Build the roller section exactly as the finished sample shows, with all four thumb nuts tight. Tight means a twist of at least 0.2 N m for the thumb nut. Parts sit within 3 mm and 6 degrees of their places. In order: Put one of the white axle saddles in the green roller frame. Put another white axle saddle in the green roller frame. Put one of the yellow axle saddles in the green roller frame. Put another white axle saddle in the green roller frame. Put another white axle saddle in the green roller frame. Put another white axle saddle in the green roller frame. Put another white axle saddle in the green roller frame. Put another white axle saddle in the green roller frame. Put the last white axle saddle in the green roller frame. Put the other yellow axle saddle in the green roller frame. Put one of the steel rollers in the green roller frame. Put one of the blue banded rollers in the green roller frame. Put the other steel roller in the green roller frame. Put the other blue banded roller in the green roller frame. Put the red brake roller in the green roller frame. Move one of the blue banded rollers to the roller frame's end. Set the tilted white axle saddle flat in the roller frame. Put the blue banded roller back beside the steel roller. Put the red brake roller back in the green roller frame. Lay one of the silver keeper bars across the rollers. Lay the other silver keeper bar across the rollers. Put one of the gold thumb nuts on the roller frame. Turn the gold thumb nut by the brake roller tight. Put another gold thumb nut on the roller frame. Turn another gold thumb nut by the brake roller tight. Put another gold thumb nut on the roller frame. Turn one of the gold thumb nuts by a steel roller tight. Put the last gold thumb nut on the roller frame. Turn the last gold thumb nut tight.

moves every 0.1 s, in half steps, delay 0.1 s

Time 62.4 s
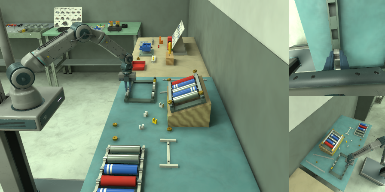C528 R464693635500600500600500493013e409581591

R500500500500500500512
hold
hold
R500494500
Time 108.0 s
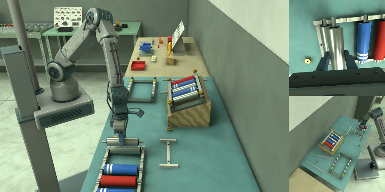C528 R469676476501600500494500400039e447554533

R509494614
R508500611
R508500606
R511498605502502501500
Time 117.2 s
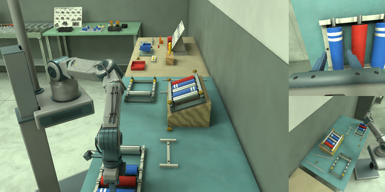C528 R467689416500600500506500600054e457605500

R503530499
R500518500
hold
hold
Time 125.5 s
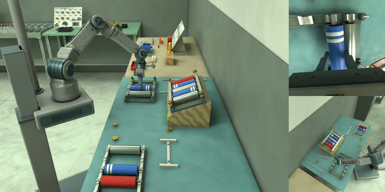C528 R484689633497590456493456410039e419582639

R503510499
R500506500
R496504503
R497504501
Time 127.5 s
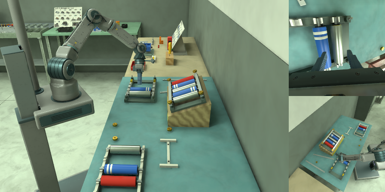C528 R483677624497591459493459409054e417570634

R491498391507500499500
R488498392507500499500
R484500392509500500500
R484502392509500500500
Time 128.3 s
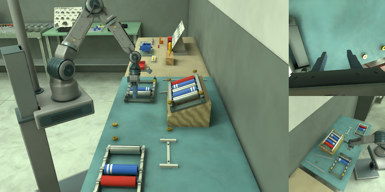C528 R478677578498596472493472404054e427551609

R493502392510500498500
R493504392510500498500
R491502391511500501500
R488498392511500501500e522486404
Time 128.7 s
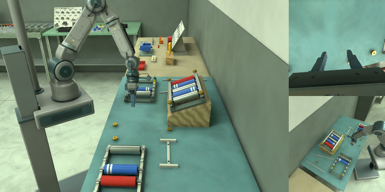C528 R477677554499598479493479402054e435546590

R487498389510500498500
R489500390510500498500
R492502389509500500500
R493504387509500500500
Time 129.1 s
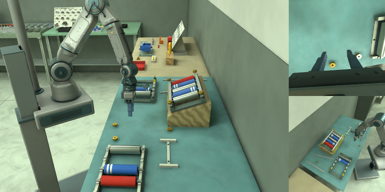C528 R475677531500599487493487401054e439544568

R492504389509500500500
R491502391507500499500
R491500391507500499500
R490502393507500499500
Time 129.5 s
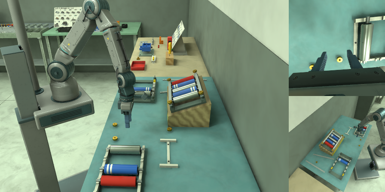C528 R473678507500600493493493400054e441546548

R492514398507500499500
R493526410507500499500
R494536439
R496536467
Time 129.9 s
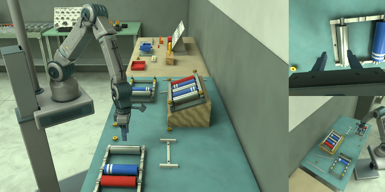C528 R471681485500600499494499400054e442551530

R499522488500500500500
R499508497
hold
hold
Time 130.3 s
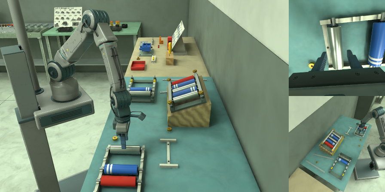C528 R470686481500600500494500400054e444555525

R502512501
R502526501
R503536499
R504538502
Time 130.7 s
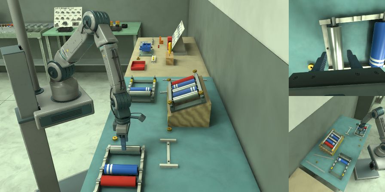C528 R470689481500600500494500400054e445557524

R502530501
R501516503
hold
hold
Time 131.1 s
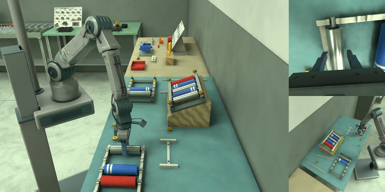C528 R471695481500600500494500400054e447561521

R500500500501498498476
Re503502504
R500500500500500500500
hold
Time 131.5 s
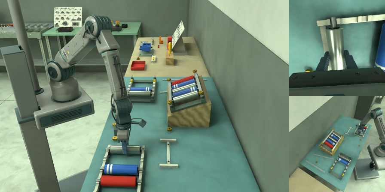C528 R471695481501600500494500400039e447561521

R500500500
hold
hold
R498468499
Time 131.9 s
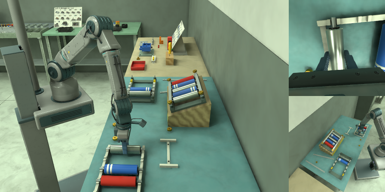C528 R471695481500600500494500400039e448561522

R497434505
R502418532498500499500
R506424561496500500500
R508444584493500501500
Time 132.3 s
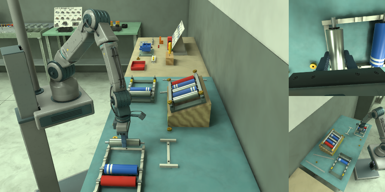C528 R471684484501600500494500400039e444554528

R505466600493500501500
R506486605493500501500
R511494605493500501500
R513496606493500501500
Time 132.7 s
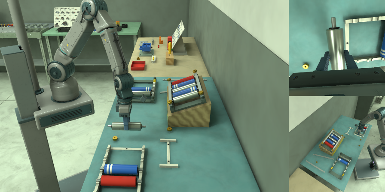C528 R472676504501600494494494400039e440545546

R510494607493500501500
R510496607493500501500
R509500605493500501500
R509500605490502502500
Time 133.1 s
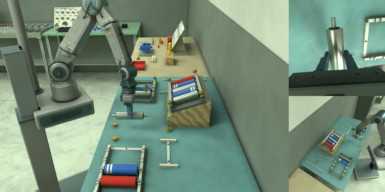C528 R475675527500599488494488401039e438543564

R507498604490500502500
R506496605491500500500
R506494605491500500500
R508498606491500500500
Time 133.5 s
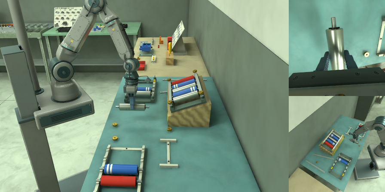C528 R477675549499598481493481402039e435544584

R509502609491500500500
R509500609491500500500e470528590
R508498606490500502500e465530585
R510498607490500502500
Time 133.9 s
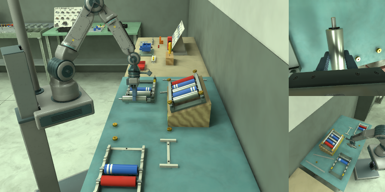C528 R479675572499597475493475404039e428548603

R513498606491500500500
R512498608493500501500
R508500611493500501500
R509498609491500500500
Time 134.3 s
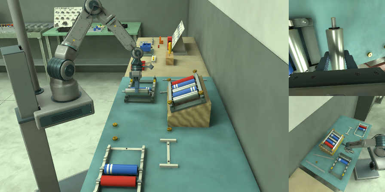C528 R481675595498595468493468406039e422556618

R512498608491500500500
R514498605493500501500
R514502605494500499500
R513506606494500499500
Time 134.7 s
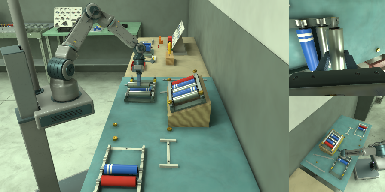C528 R484675618497592462493462408039e418565629

R509512605495500502500
R506526592496500500500e505568540
R504540573496500500500
R501548543
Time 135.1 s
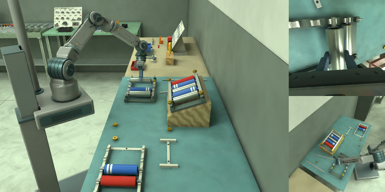C528 R486678640497591458493458410039e419578637

R501546516
R500528500
hold
hold
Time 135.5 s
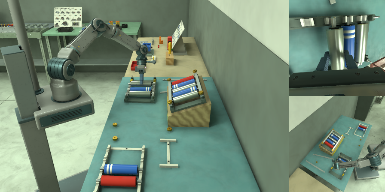C528 R486687646497590457493456410039e420586641

R501498498
hold
hold
R501504498
R502508496
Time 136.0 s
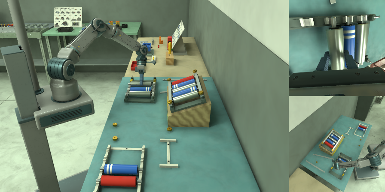C528 R486687646497590457493457410039e420586641

R503512499
R502514501
R502512501
R503508499
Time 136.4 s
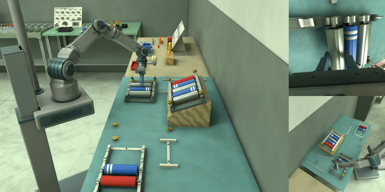C528 R486690646497590457493456410039e421588641

hold
R498500499
R497502501
R499506502
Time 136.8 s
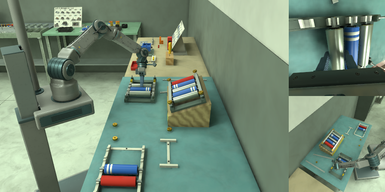C528 R487691646497590457493457410039e422589641

hold
R501500498
hold
hold
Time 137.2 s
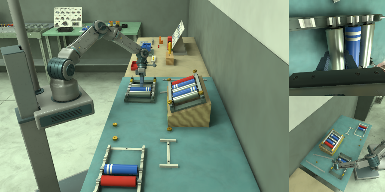C528 R486692646497590457493457410039e422590642

R500500500500500500514
R500500500500500500507
hold
hold
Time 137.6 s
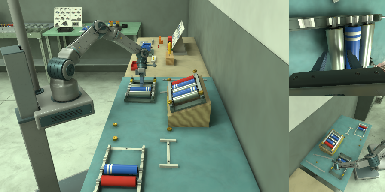C528 R487692646497590457493457410046e422590642

R499496502
R500478509
R499458515500500500508
R499442502
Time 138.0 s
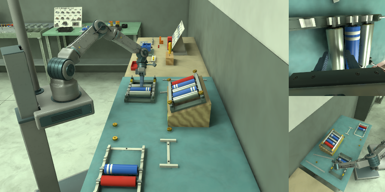C528 R486690647497590457493457410046e422589641

R497438479501500498500
R497450443503500499500
R493466414504500500500
R493482396506500501500
